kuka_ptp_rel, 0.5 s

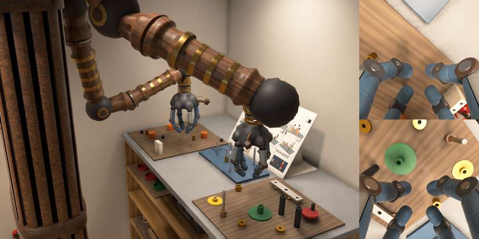R joints 59 69 -114 115 60 -79 -27, 540 -235 161, 0 0 -100, 0 100 0, 40, tips 0 -30 179, 30 0 179, 0 30 179, -30 0 179. L joints 58 10 -55 106 9 -111 86, 566 310 113, 1 -1 -100, -6 -100 1, 33, tips 0 26 179, 26 0 178, 0 -26 179, -27 0 179. Torso joints 604. Base. Camera -222 -1219 826, 41 83 -36, 89 -45 -1

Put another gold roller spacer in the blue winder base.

R: PTP_REL {A1 -0.02, A2 0.03, A3 0.05, A4 0.02, A5 0.06, A6 -0.04, A7 0.00}
R: GRIP(39.2)
L: PTP_REL {A1 14.61, A2 -3.45, A3 1.45, A4 1.47, A5 -2.95, A6 0.37, A7 -25.40}
